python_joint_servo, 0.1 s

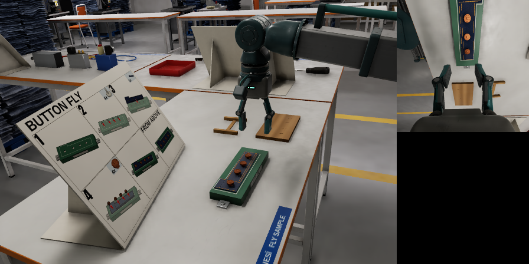R joints -14 98 108 108 0 -98 -94, 698 168 111, 0 0 -100, 95 31 0, 52. Torso joints 605. Base. Camera 262 778 468, 65 -62 -44, -71 -70 -8
arm.servo_j([-0.253, 1.710, 0.108, 0.108, 0.000, -1.709, -1.636])
arm.gripper.move(0.052)
torso.move(0.605)
base.move(0.000, 0.000, 0.000)

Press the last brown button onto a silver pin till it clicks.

arm.servo_j([-0.234, 1.772, 0.105, 0.105, 0.000, -1.769, -1.655])
arm.gripper.move(0.086)
